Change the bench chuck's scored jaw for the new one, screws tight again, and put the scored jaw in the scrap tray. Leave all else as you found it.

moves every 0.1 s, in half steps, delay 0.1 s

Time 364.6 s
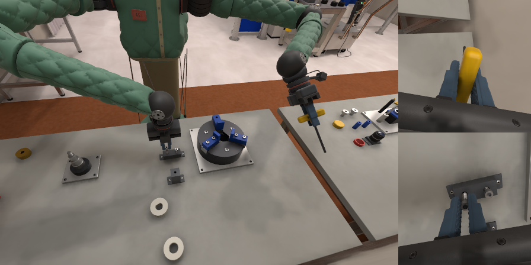C550 R482645353501600500598499522011e363546370 L608605351542560432480433429017e642569502

R542440527e544480495
R564448537e568482493
R581454544
R587458550
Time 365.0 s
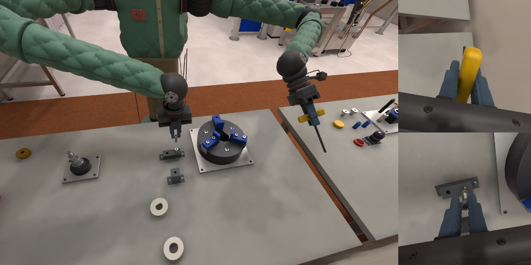C550 R493633359500600500598500522011e370538370 L609605351542560432480433429017e642569502

R589456554
R589456554
R588458551
R585458549e595490507
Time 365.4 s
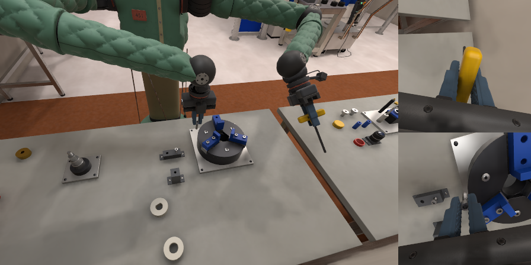C550 R513624369500600500598500521011e388535369 L608605351542560432480433429017e642569502

R581462547e593488510
R568472542
R551488532
R534512522
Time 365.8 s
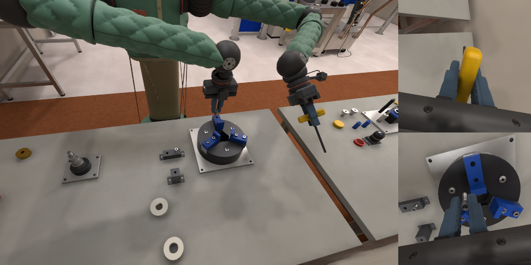C550 R529618378500600500598500521011e405531371 L609605351542560431480433429017e642569502

R518534513
R506536506
R501524503
R498512503
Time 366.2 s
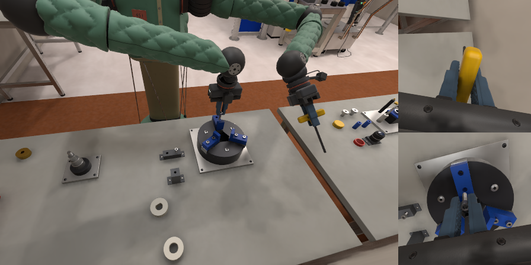C550 R534624381501600500598500522011e411535371 L608605351542560432480433429017e642569502

hold
hold
hold
hold
R497500501
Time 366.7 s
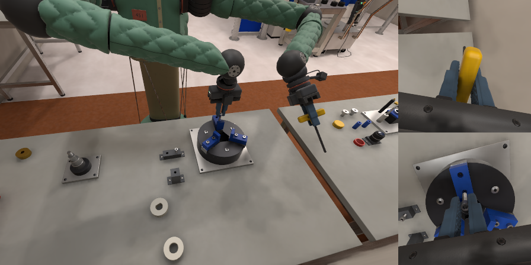C550 R534626381501600500598500522011e411536371 L609605351542560431480433429017e642569502

R497506501
R497508501
R499508502
R499506502
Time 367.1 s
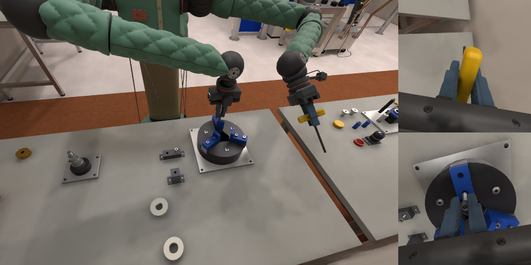C550 R534627381500600500598500522011e411537371 L608605351542560432480433429017e642569502

R499506502
R497506501
R496508502
R496508502
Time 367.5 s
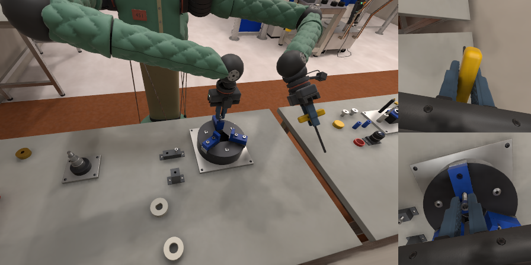C550 R534629380500600500598500522011e412538371 L608605351542560431480433429017e642569502

R498508503
R499506502
R499506502
R496508502
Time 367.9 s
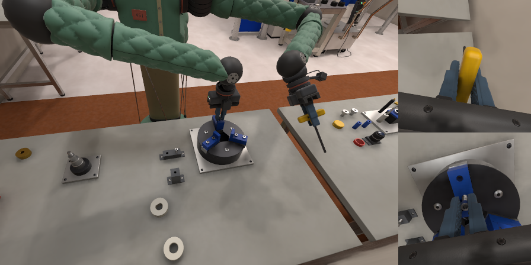C550 R534632380501600500598500522011e412539371 L608605351542560432480433429017e642569502

R496508502
R497508501
R497506501
R497504501
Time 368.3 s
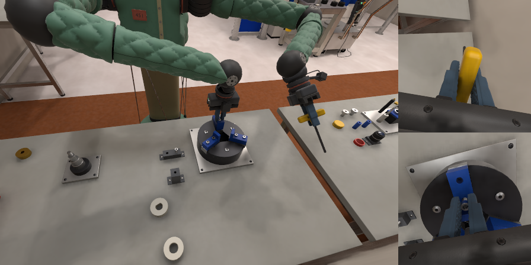C550 R534634380501600500598499522011e412541371 L608605351542560432480433429017e642569502

R499500502498500499500
hold
hold
R499498502500500500514
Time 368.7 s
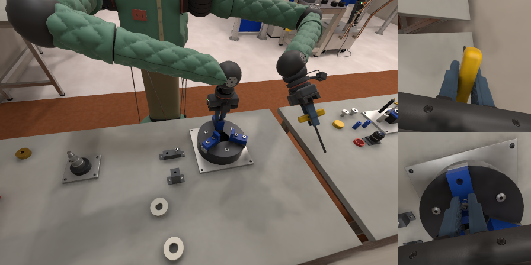C550 R534635381501600500598499522011e412541370 L608605351542560431480433429017e642569502

hold
hold
hold
hold
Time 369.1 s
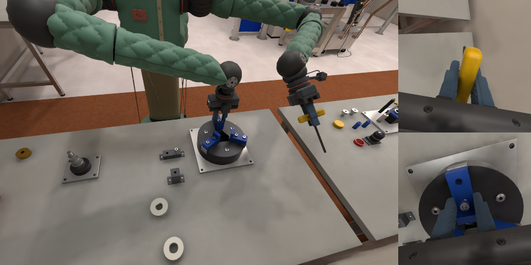C550 R534635380500600500598500522025e413541370 L609605351542560432480433429017e642569502

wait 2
R496486502
R497474501
R496458500
R490448497e496478502
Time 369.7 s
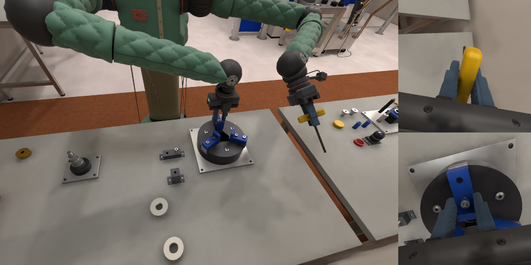C550 R534633380501600500598500522025e412540371 L608605351542560431480433429017e642569502

R477458491
R463476481
R443500467
R429518459
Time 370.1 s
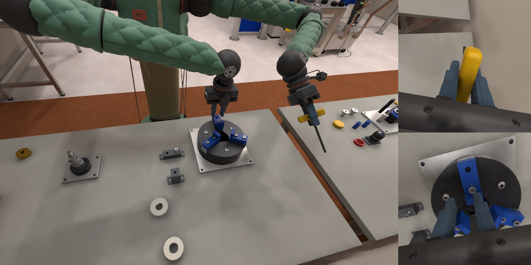C550 R529625378501600500598499522025e406535370 L608605351542560431480433429017e642569502

R419526453
R412528452e437518494
R409530450
R412528449499498502500
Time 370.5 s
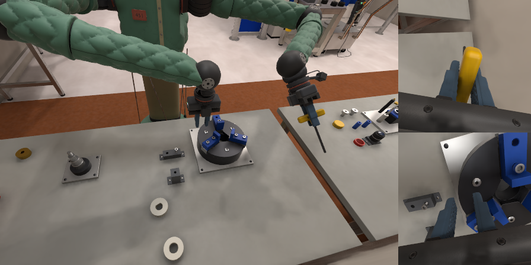C550 R512630368501600500598499522025e391537369 L608605351542560432480433429017e642569502

R415530451
R424532459
R444542470
R466548483
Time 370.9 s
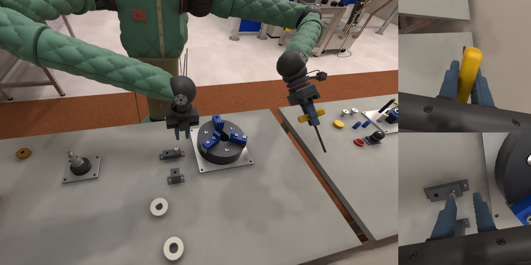C550 R495637357500600500597500522025e375541369 L608605351542560431480433429017e642569502

R485538494
R494526499
R497510501500500500500
hold
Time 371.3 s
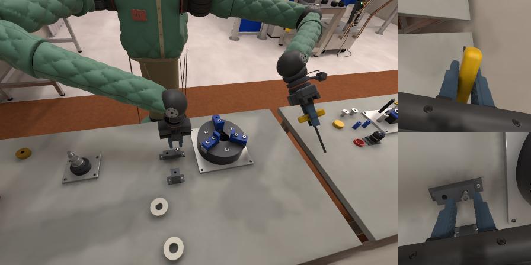C550 R490646354500600500597500522025e372546368 L609605351542560432480433429017e642569502

hold
hold
R498508503e515510497
R500518504e515514497
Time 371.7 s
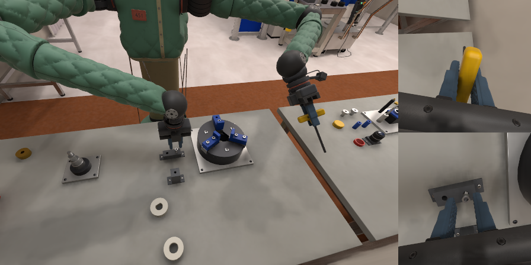C550 R490647354500600500597500522025e372547368 L608605351542560431480433429017e642569502

R499522502
R499518502
R499510502
hold
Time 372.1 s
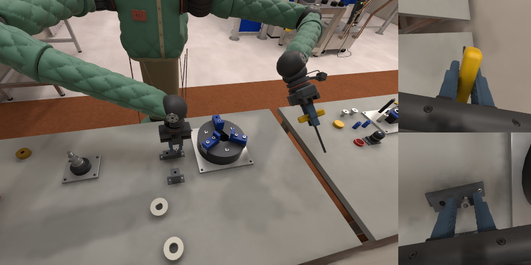C550 R490651355500600500597500522025e373548368 L609605351542560432480433429017e642569502

hold
R496496502500500500474
hold
hold
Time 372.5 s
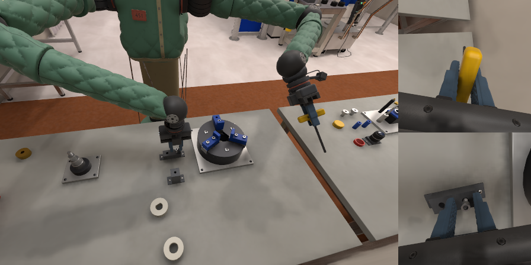C550 R490652355500600500597500522015e373549368 L608605351542560431480433429017e642569502

hold
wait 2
R499488502
R499476502
R499456502
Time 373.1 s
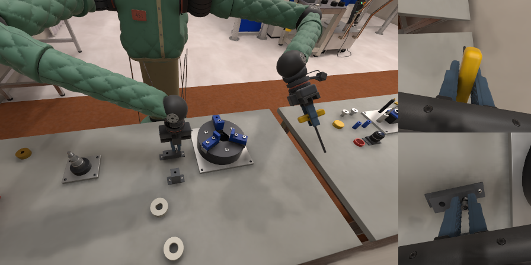C550 R490651355500600500597500522011e373549368 L608605351542560432480433429017e642569502

R501440505
R514434515
R531438530
R550444545e554476499
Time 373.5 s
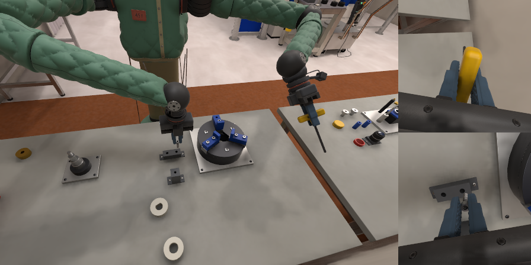C550 R493639357500600500597500522011e373543369 L608605351542560431480433429017e642569502

R565452556e565478498
R571456562e574484499
R572456563e578488501
R571456564e579488504
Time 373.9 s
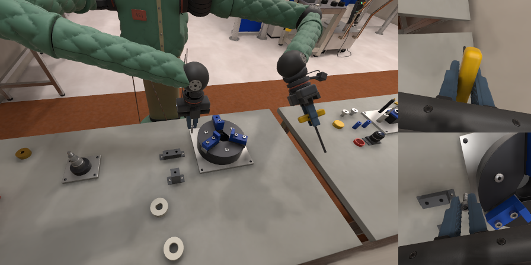C550 R508629368499600500597501522011e384536369 L609605351542560432480433429017e642569502

R570456563e578490505
R569456561e577490507
R564460558e576492509
R553476549e567500508
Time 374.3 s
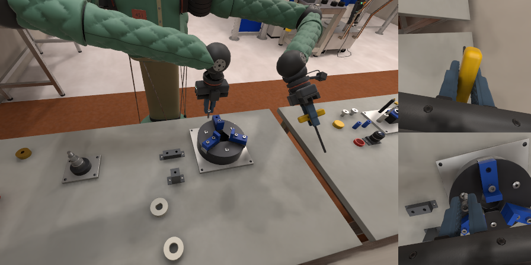C550 R523620381500600500597500522011e400531370 L608605351542560432480433429017e642569502

R541492537
R525516524
R513534514
R503534506
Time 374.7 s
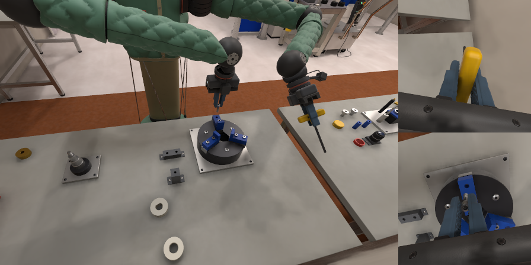C550 R531621388499600500597501522011e410531372 L608605351542560431480433429017e642569502

R498522503
R496510502
hold
hold
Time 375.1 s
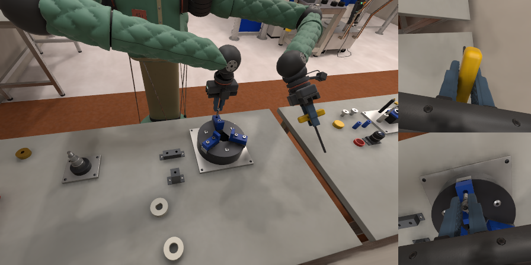C550 R532626389500600500597500522011e411534371 L608605351542560432480433429017e642569502

hold
hold
R497502501
R497506501
R499508502
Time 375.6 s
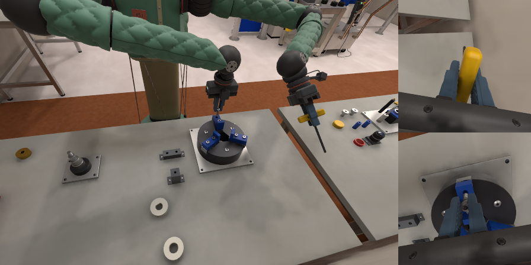C550 R532627389500600500597500522011e411535371 L608605351542560432480433429017e642569502

R499508502
R497506501
R496506502
R498506503
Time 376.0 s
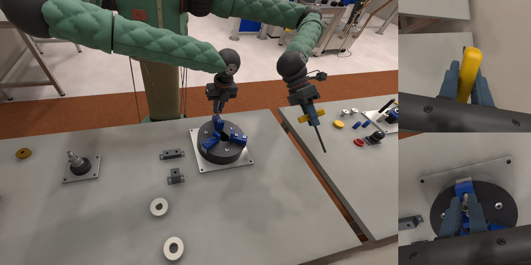C550 R532629388500600500597500522011e412536371 L608605351542560431480433429017e642569502

R499506502
R497508501
R496508502
R496508502
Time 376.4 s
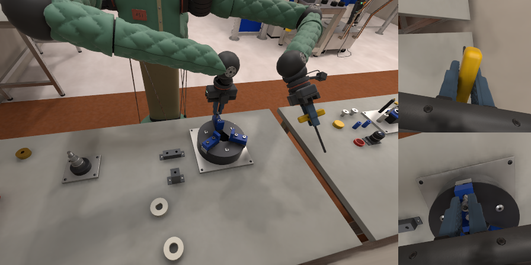C550 R532631388500600500597500522011e412537371 L608605351542560431480433429017e642569502

R499506502
R499506502
R496508502
R496508502
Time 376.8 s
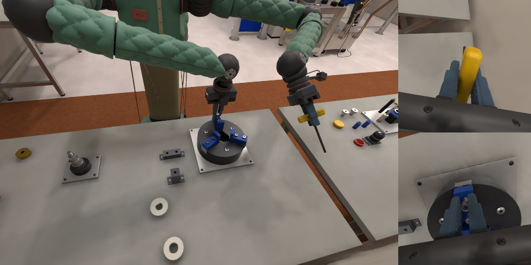C550 R532633388500600500597500522011e412539371 L608605351542560431480433429017e642569502

R497508501
R499504502
hold
hold
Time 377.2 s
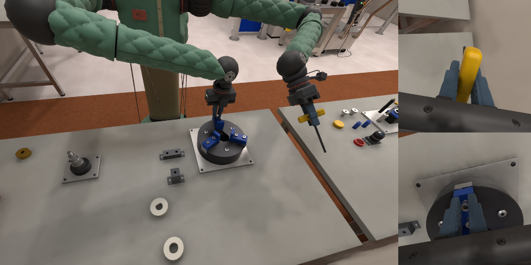C550 R532635389500600500597500522011e413540371 L608605351542560431480433429017e642569502

R497498501498500499514
hold
hold
hold
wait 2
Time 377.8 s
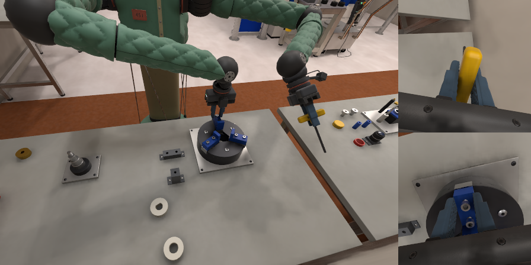C550 R532635388500600499597500522025e413540371 L608605351542560432480433429017e642569502

R498486503 L487494506503498502500
R496472502 L475494511506498506500
R493452500498504499500e498478503 L456492516510496510500
R488438497497512498540e491466504 L438490524514496515500
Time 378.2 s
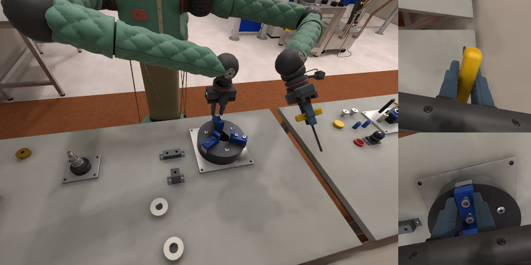C550 R532632389500600499598500522025e412538371 L605605352541563434483434427017e642569501

R470436492493530496540e475456504 L418488531520494521500
R452442486489550491540 L403486536524490526500
R436450479485566487527 L395484539528488528500e485514429
R428458477482574483500 L393486538529490526500
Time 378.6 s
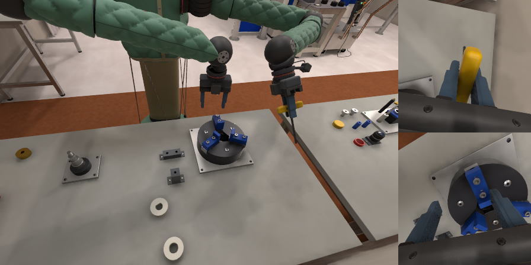C550 R524619386504600492600496494080e404527372 L587603359533578447497445417017e641571493

R424464475482578478500 L391484541529490526500
R422466476483580477500 L390484543531488527500
R419470476485580473500 L391484541532486525500
R420474475486580469500 L390484543532486525500e468518415
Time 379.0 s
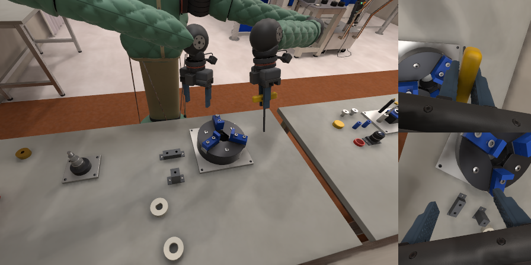C550 R508612380510596475578477442080e387516374 L565600368520592467514465407017e637574479

R417478475489578463500 L393482542531486522500e470512420
R417480475490576462500 L399482539529488521500
R415486474492574458500 L414488533527490518500e473510438
R417488475493572457500 L434496527522492515500e481492457
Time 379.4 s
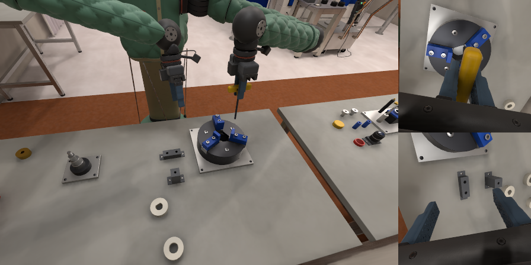C550 R490608374517590459525456414080e366514376 L543597376506599490526488404017e631576462

R417492475495570453500 L458504517513494510500e489490475
R417494475494568450500 L475510511506496506500
R416496477495566449500 L484514507505498503500
R414494476497564445500e390582527 L488514505
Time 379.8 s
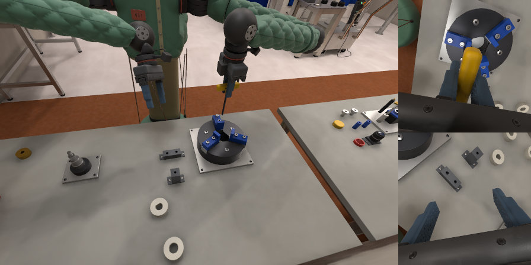C550 R472606368523580445462455419080e343525379 L535599379501600499530499405017e629575457

R415494474499560442500e391582537 L492514502502500501500
R417494475499558442500e395588541 L496516502
R427494479499548446500e408582544 L498514503
R440496484498538455500e426570540 L498512503
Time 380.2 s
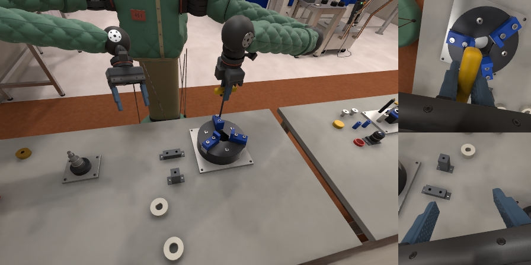C550 R454605363528569433417481447080e319542387 L534603379500600500530500405017e629577457

R459496490499526469500e456546528 L499506502
R476498493499516481500
R490496497499506490500
hold
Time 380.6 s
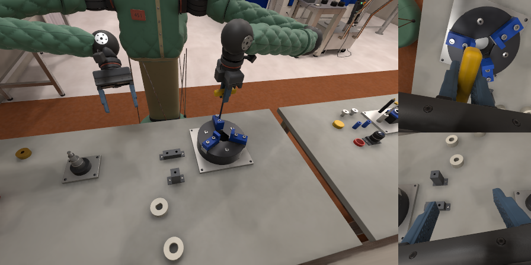C550 R447605360529562428407500462080e307552394 L534605379500600500530500405017e629577457

R498498503500500500500
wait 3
L499496502
hold
hold
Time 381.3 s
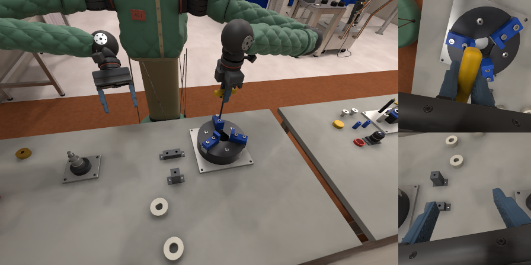C550 R447605360529562428407500462080e306553394 L534605379500600500530500405017e629577457

L498496503
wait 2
L497504501
L496510500
L496512500
